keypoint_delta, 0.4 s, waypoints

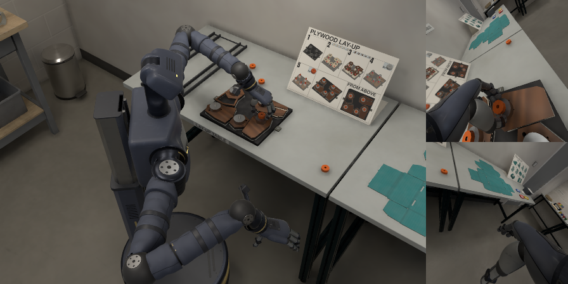R 140 1195 719, 0 100 0, 100 0 8, 96, tips 15 -12 123, 21 106 124, 4 106 125, -13 107 122, -28 104 102. L 153 1286 1397, -1 100 0, -93 0 36, 38, tips 15 -20 124, 24 -73 126, 6 -73 126, -10 -40 66, -22 -39 59. Base. Camera 1351, -3 72 69, 100 4 0

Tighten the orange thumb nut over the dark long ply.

R501500500t500500500i500500500r500500500 L500500500497500458506500543t501500500i500500500m500500500r500500500l500499500 B500500500
